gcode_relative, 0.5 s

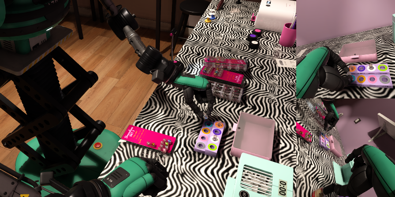R 558 -319 115, 48 32 -82, 24 85 47, 40, tips 15 9 125, 15 84 126, 6 43 74, -10 40 66, -22 40 60. L 596 -5 64, 42 -19 -89, -85 -41 -32, 0, tips 15 -36 124, 16 -58 125, 7 -44 67, -10 -42 59, -21 -40 54. Camera 658 -595 614, -28 70 -66, 93 37 0

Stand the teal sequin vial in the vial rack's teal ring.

T1 G91 G1 X0.0 Y0.0 Z0.0 A0.0 B0.0 C0.0 S39.3
T2 G91 G1 X9.4 Y7.1 Z-6.5 A-13.0 B6.5 C13.0 S0.0
